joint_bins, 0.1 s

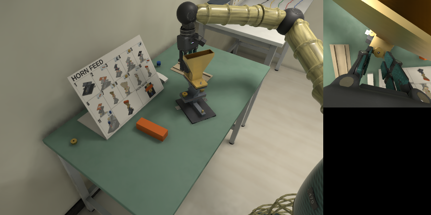R joints 137 76 53 103 -68 -100 -110, 614 -527 186, -12 12 -99, 70 71 1, 34. Torso joints 459. Base. Camera 597 354 781, 11 -70 -70, -99 -17 1

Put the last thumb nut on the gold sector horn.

130 127 129 127 129 126 128 78 128 128 128 128
